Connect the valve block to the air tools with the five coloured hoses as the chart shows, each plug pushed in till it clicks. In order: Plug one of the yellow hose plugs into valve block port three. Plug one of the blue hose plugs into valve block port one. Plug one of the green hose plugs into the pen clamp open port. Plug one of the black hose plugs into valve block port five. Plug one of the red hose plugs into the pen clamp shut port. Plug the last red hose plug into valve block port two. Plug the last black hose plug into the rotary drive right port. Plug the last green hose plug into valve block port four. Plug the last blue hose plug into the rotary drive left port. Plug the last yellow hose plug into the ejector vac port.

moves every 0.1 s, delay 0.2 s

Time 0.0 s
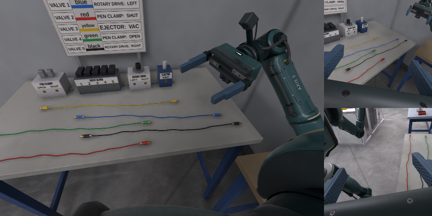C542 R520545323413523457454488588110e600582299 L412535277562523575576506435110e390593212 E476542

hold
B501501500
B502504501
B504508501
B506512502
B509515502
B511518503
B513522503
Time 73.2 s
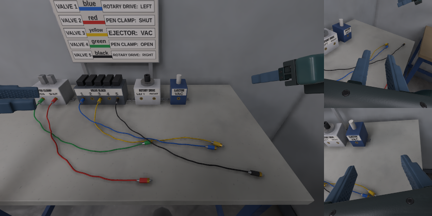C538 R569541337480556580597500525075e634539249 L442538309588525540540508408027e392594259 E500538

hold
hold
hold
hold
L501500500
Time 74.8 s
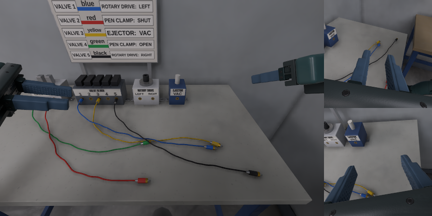C538 R569541337480556580597500525075e634539249 L459540311591533525521514403027e387585265 E500538

L527519499500508506500e491482506
L525522498499508506500e491483505
L523525498499507506500e490481503
L520528497498506506500e490481502
L516531497498505506500e490481500
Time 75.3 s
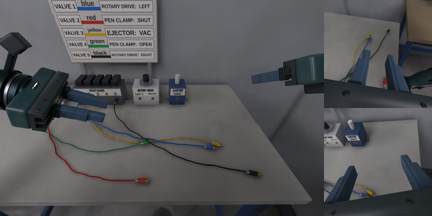C538 R569541337480556580597500525075e634539249 L474550311589543511505515401027e383576268 E500538

L512532497497504505500e490482499
L509533496497503505500e491482498
L505534495497502505500e491483496
L502534495497502505500e492483496
L499533495497501505500e493486496
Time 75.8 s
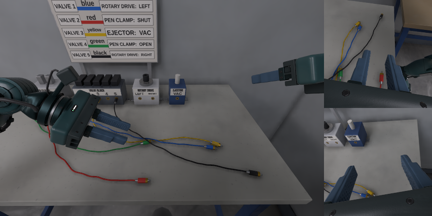C538 R569541337480556580597500525075e634539249 L481567309585553501495510401027e378566268 E500538

L497530496497500504500e493486495
L495528495497499504500e492485494
L493526495497499504500e493487494
L493524495497499503500e495492494
L493520496498498502500e496492494
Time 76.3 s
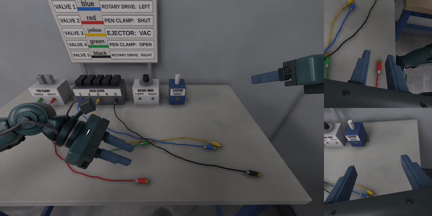C538 R569541337480556580597500525075e634539249 L480583307580559498494504400027e374559265 E500538

L494517497498498502500e496493495
L495513497499499502500e498495497
L496510498499499502500e498496498
L497507498
L498503499
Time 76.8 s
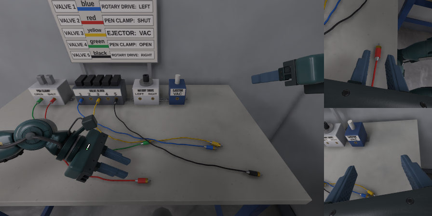C538 R569541337480556580597500525075e634539249 L477593305578562498497501400027e372556263 E500538

hold
hold
L511511499500499500500
L522522498499498500500
L524524498
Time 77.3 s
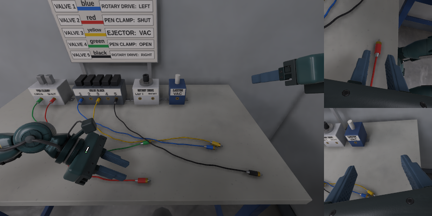C538 R569541337480556580597500525075e634539249 L477594305578563498498500400027e373557263 E500538

L519520499
L511512499
hold
hold
L499500500500500500473
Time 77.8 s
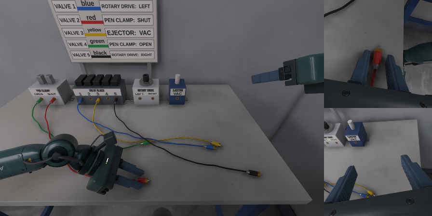C538 R569541337480556580597500525075e634539249 L486604304578563499499499400027e377563269 E500538

hold
hold
L500501500
hold
hold
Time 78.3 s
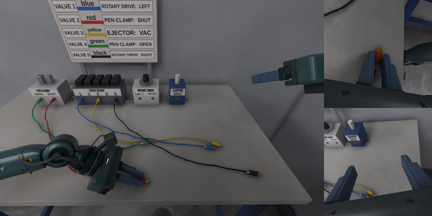C538 R569541337480556580597500525075e634539249 L486604304578563499499499400012e377563269 E500538

L498486503500495500500
L495473507500490500500
L488472515500486500500
L482481522500483500500
L481489524500482500500
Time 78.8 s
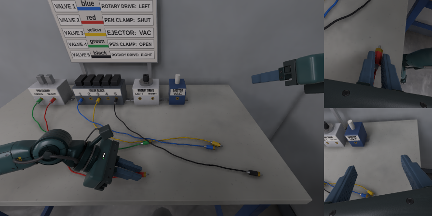C538 R569541337480556580597500525075e634539249 L483596307577563509512499401012e375559267 E500538

L481496522500483500500
L477499527500483500500
L470500534500482500500
L467500537501482500500
L466500537500482500500
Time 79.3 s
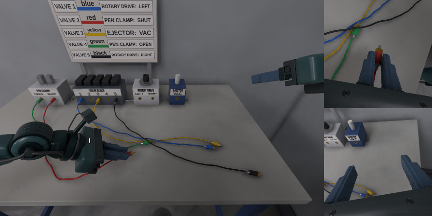C538 R569541337480556580597500525075e634539249 L471593322570563534544499410012e371554260 E500538

L466499536500482500500e498492496
L467499536500482501500
L466499536501482501500
L466499536500482500500
L465499536500482500500
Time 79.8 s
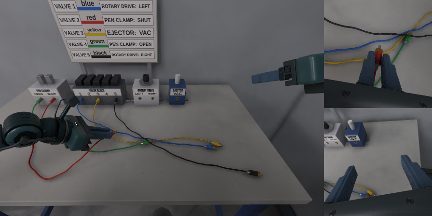C538 R569541337480556580597500525075e634539249 L451592343553563557573500432012e370551258 E500538

L466500535500482501500
L466499535501482501500
L466499535500482500500
L465499535500482500500
L467499533500482501500
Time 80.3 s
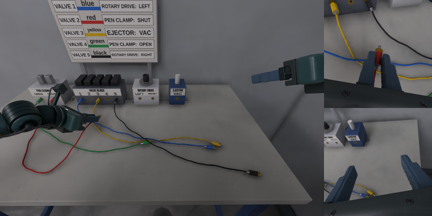C538 R569541337480556580597500525075e634539249 L434592360534563570590500457012e371553261 E500538

L474500526500482501500
L481501521501483500500
L485505525501485500500
L486509532500487500500e514508523
L491511529500489501500
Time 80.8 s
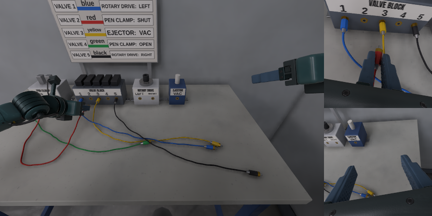C538 R569541337480556580597500525075e634539249 L420593377508563577599500490012e375558269 E500538

L496509521500492501500
L499506511500495500500
hold
hold
hold
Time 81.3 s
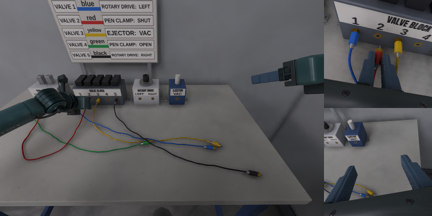C538 R569541337480556580597500525075e634539249 L418597385500563578600500500012e381561277 E500538

L499500501
L497499502
L496498504
L496498504
L498499504
L499499505
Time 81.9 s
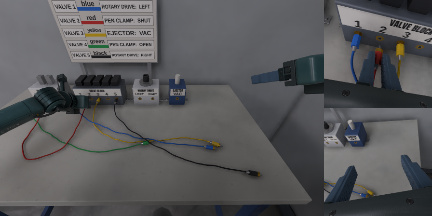C538 R569541337480556580597500525075e634539249 L417596386500563578600500500012e381561277 E500538

L499500506
L500500506
L501500506
L500499506
L500499505
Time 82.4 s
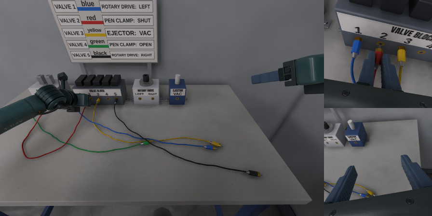C538 R569541337480556580597500525075e634539249 L417596389500563578600500500012e383561279 E500538

L500500506
L499500507
L499500508
L499500509
L499500510
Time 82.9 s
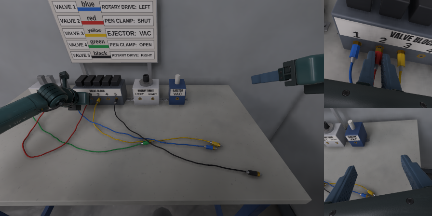C538 R569541337480556580597500525075e634539249 L417596391500564577600500500012e384561281 E500538

L499500509
L499500501
hold
hold
hold
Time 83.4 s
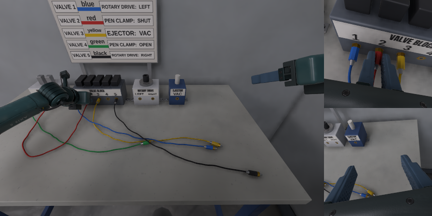C538 R569541337480556580597500525075e634539248 L417596391500563577600500500012e384561281 E500538

L500500501
hold
L499500500
L499500499
L499500498
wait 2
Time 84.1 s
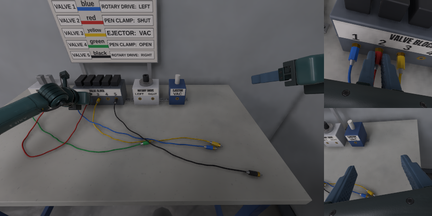C538 R569541337480556580597500525075e634539248 L417596391500563578600500500012e384561280 E500538

L500500500
hold
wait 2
L500500499500500500515
hold
hold
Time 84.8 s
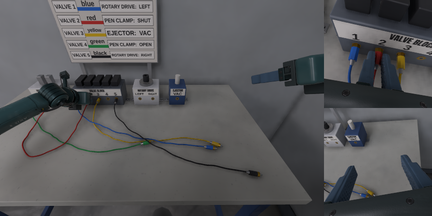C538 R569541337480556580597500525075e634539249 L417596391500563578600500500015e384561281 E500538

L500500500
L500497496500501500500
L501489485500504500500
L507482473501508500500
L519480465501511500500
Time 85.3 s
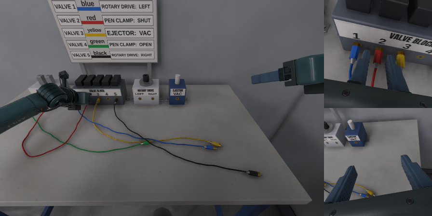C538 R569541337480556580597500525075e634539248 L417594388502563578600500498027e382560278 E500538

L528484466500513500500
L527491476499515500500
L528497483499517500500
L539501482498518500500
L549502478498518501500
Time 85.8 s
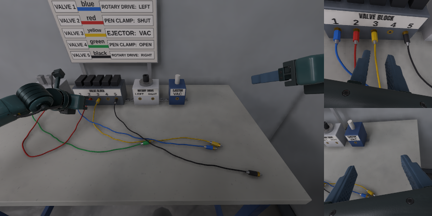C538 R569541337480556580597500525075e634539249 L429588374521563575596500473027e376556270 E500538

L553502475499517501500e505500509
L552503475499517501500
L552503475498517501500
L552503475498517501500
L551503475499517500500
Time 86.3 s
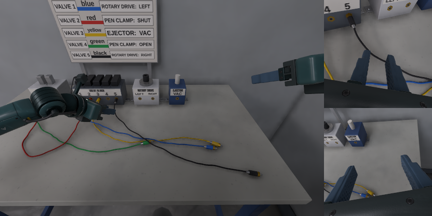C538 R569541337480556580597500525075e634539249 L456589361542566563583501444027e379557275 E500538

L552503474499517500500
L551504474499517501500
L551503474499517501500e519504521
L551503475499517499500
L551502475500517498500
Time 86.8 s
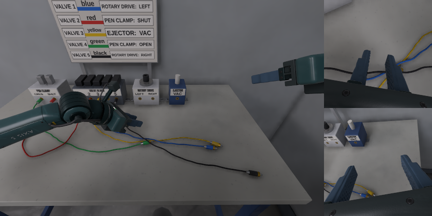C538 R569541337480556580597500525075e634539249 L484591347558568545561501421027e387561285 E500538

L550503474500517497500
L550503474500517497500
L550504474500517497500
L551503474501517496500e531508518
L550503474501516496500e533507517
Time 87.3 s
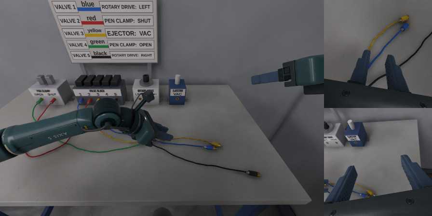C538 R569541337480556580597500525075e634539248 L512593333572565524533499406027e402567295 E500538

L550503474501516497500e535508516
L549503474501517497500e538509514
L549503474501517497500e539508512
L549504474501516497500e542507510
L545504476500515497500e541506507
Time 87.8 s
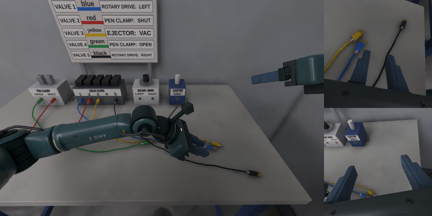C538 R569541337480556580597500525075e634539249 L539595319580560501502499400027e422571303 E500538

L536502481500512497500
L524501487500508498500
L511501494500504499500
hold
hold
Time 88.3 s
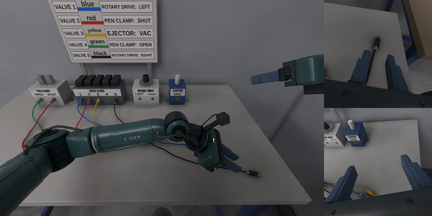C538 R569541337480556580597500525075e634539249 L555596310581557485482500402027e437573305 E500538

hold
L500500500
L504501500
L512505499500501500500
L520510498501502500500
L525513498501502499500
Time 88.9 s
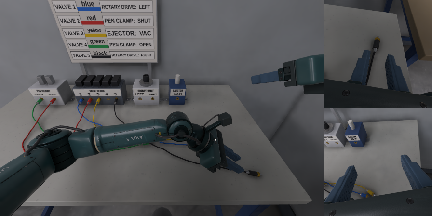C538 R569541337480556580597500525075e634539249 L558597310581557485482500402027e440573305 E500538

L524514498500502499500
L518513498500501500500
L511510499
L505506500
L501502500
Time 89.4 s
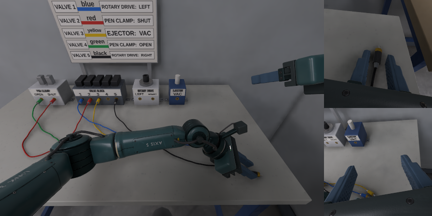C538 R569541337480556580597500525075e634539249 L568604309581556483479500402027e450576303 E500538

hold
L500500500500500500473
hold
hold
hold
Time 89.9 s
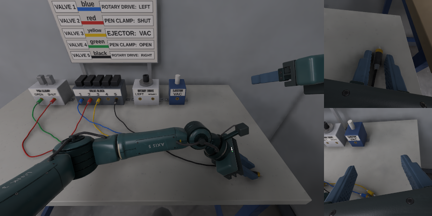C538 R569541337480556580597500525075e634539249 L568604309581556483479500402014e450577303 E500538

hold
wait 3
L497486503500495500500
L494472507500490500500
L486472514500486500500
L481481519500483499500
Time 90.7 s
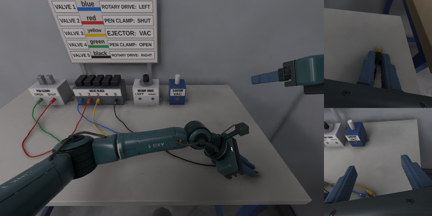C538 R569541337480556580597500525075e634539248 L568600310582556487484500401012e448573305 E500538

L480490520500482499500
L481496519500482500500
L476499522500482500500
L470499527500481499500
L467499530500481499500
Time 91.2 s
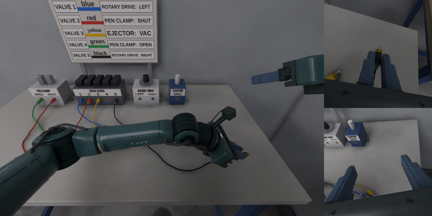C538 R569541337480556580597500525075e634539248 L558593320582556514516501401012e437573305 E500538

L466500531500482500500e478506493
L466500531500482500500e480505494
L466500530500481500500e482506493
L465499530500481500500
L465499530500482500500
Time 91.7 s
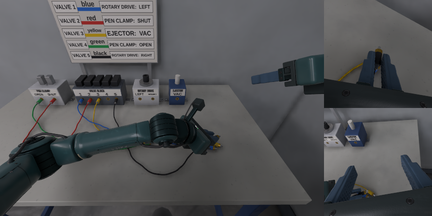C538 R569541337480556580597500525075e634539249 L539592336573555541549501413012e426577301 E500538

L465500530500482499500
L465499530501481499500
L464499529501481500500
L464499530500481500500e492499497
L464500530500481500500
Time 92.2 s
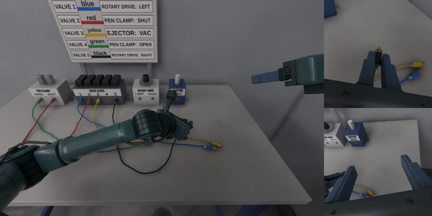C538 R569541337480556580597500525075e634539249 L520592352555554564576500435012e419580297 E500538

L464499529500482500500
L463500528500482500500
L465499527500482500500e495491504
L474501521500482500500e495471515
L481502517500482500500e499462519
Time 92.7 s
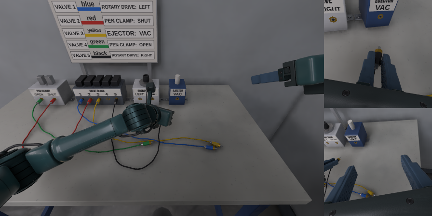C538 R569541337480556580597500525075e634539248 L501592368530554578593500464012e416579297 E500538

L481506523500483500500e505472515
L481510531500486500500e509484510
L487512530500489500500e513490509
L495509522500492500500e514492508
L499505511500495500500e510496505
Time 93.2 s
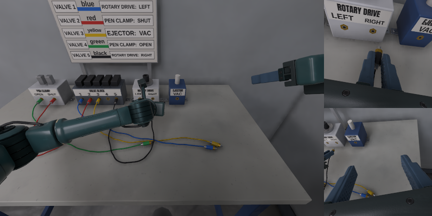C538 R569541337480556580597500525075e634539248 L489594381506553584600500494012e419566304 E500538

hold
L500501500
hold
hold
hold
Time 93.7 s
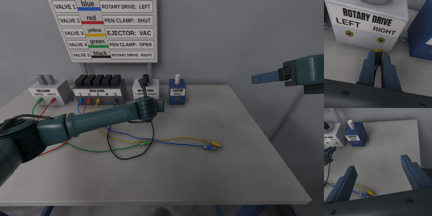C538 R569541337480556580597500525075e634539249 L489596386500553585600500500012e421565305 E500538

hold
hold
hold
hold
L500500501
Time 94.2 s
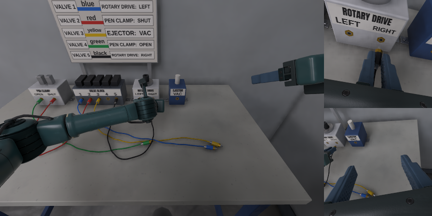C538 R569541337480556580597500525075e634539249 L489596386501553585600500500012e421565305 E500538

L500500503
L501500505
L501500506e503494503
L500500506e501491503
L500500505e501491503
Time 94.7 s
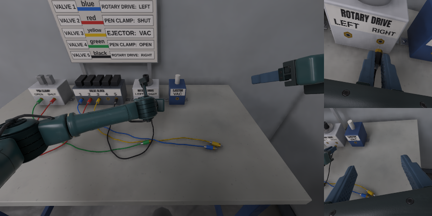C538 R569541337480556580597500525075e634539249 L489596387501553585600500500012e422564306 E500538

L500500505e503494503
L500500505
L499500506
L499500507
L499500509
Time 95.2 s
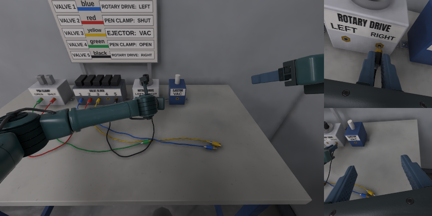C538 R569541337480556580597500525075e634539249 L489596390501554584600500499012e423561307 E500538

L499500511
L500500501500500500500
L499499499501500500500
hold
hold
